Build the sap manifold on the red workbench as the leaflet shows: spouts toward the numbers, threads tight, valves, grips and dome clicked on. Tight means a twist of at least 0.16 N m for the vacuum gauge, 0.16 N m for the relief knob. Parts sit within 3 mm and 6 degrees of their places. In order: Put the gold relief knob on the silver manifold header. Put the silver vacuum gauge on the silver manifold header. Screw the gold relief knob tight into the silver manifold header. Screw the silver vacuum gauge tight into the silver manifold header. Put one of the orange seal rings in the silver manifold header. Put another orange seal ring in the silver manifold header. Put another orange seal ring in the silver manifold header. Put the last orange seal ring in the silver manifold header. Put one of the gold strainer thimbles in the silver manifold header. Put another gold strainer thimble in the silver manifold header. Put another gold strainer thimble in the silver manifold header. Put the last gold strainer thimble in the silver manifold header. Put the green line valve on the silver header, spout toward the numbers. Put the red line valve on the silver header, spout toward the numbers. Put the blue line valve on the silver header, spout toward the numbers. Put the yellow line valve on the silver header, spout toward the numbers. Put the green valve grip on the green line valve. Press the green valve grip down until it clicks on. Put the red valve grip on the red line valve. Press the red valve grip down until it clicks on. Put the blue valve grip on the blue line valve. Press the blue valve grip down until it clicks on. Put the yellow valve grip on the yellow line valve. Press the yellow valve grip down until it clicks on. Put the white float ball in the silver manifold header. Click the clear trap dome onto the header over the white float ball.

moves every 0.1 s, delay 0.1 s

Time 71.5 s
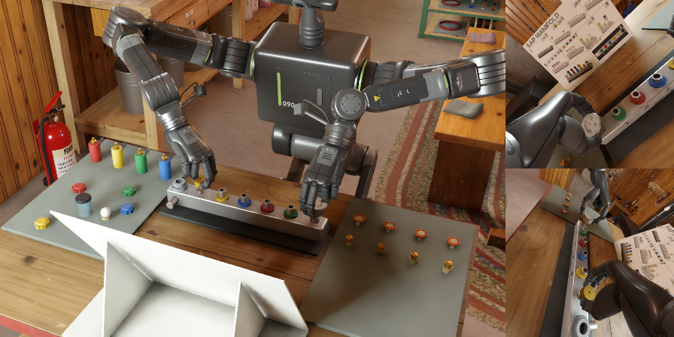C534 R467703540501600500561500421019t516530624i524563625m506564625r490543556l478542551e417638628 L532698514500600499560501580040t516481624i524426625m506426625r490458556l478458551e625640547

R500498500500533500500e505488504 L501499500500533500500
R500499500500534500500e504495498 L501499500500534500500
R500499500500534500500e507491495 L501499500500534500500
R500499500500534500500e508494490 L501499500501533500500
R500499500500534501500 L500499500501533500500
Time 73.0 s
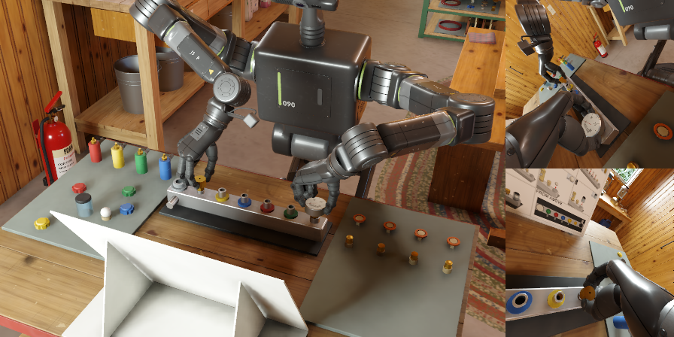C534 R467703541500600499416499446019t513530624i524562625m506564625r490543556l478542551e440623610 L532698513499600500573501432040t515480624i525426625m506425626r490457556l478458551e612658535

R499499501500534500500 L499499501500534499500
R500499501500500500500 L500499501500500500500
hold
Rt505523492
L498499501
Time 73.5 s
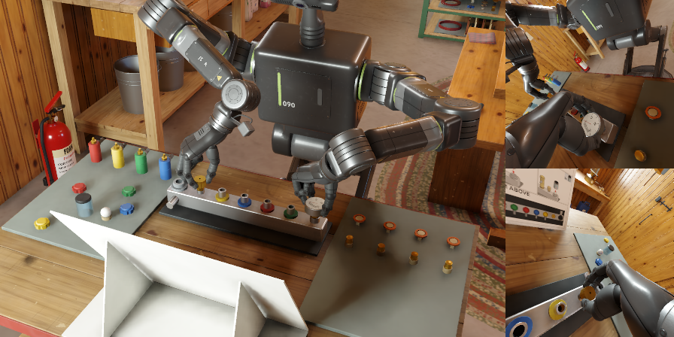C534 R467702541499600498405499467018t514530624i524562625m506565625r490543556l478542551e444624606 L532698513498600500556501417040t513480624i525425625m506424626r490457556l478458551e606659533

R499499501
hold
R499499501500507500500
R499499501500519500500e513500490
R499499501500528500500e513507483 Lt502477494i497513497m500514495
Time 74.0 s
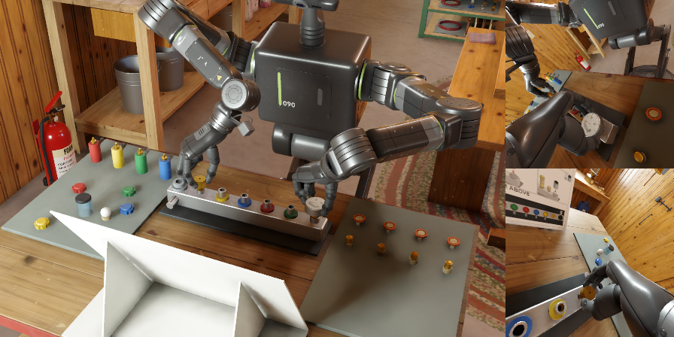C534 R467703541499600498404499473018t514530624i524562625m506565625r490543556l478542551e445624605 L532699513498600500556501417040t513480624i525425625m506424626r490457556l478458551e606659533

R498499501500531499500
R498499501501531499500
R498499502501530500500t507522492m499488495
R498499502501526500500
R498499502500519500500
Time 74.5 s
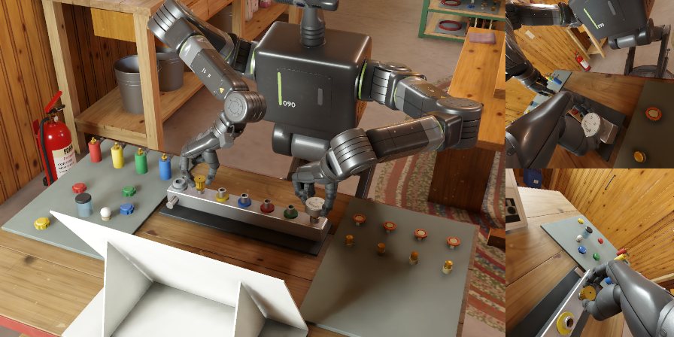C534 R467703541499600499403499524018t510531623i525561625m506565625r490543556l478542551e451628597 L532699513498600500555501417040t514480624i525425625m507424625r490457556l478458551e606659533

R499499502500500500500t510522492m500488495 L499499502500500500500
R499499502
Rt512522492i497493497 Lt503477495
hold
hold
hold
